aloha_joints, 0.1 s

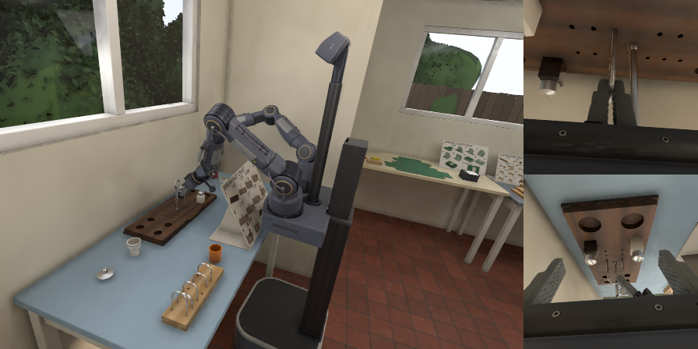R joints 14 59 28 62 -10 65 -88, 608 -94 184, -5 57 -82, -100 -8 0, 107. L joints 7 48 12 110 54 -32 -66, 571 181 104, 62 5 -78, -7 100 1, 5. Torso joints 598. Base. Camera -174 1153 721, 31 -87 -37, -92 -38 11
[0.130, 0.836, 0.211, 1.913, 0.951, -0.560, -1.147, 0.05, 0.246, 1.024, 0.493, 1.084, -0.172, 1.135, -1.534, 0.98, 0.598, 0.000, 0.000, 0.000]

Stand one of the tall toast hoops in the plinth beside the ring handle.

[0.133, 0.846, 0.210, 1.905, 0.945, -0.559, -1.144, 0.00, 0.245, 1.026, 0.493, 1.080, -0.173, 1.137, -1.534, 0.98, 0.597, 0.000, 0.000, 0.000]
